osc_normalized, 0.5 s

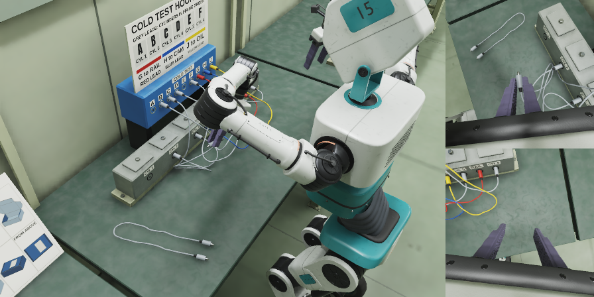R 401 -348 261, 25 -6 -97, -23 -97 0, 64. L 428 213 210, 8 45 -89, 99 -17 0, 14. Base. Camera -230 967 1103, 47 -57 -68, -76 -65 1

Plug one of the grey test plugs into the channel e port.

[0.000, 0.000, 0.000, 0.000, 0.000, 0.000, -0.01, 0.283, -0.260, 0.107, 0.005, 0.005, -0.562, 1.00, 0.000, 0.000, 0.000]
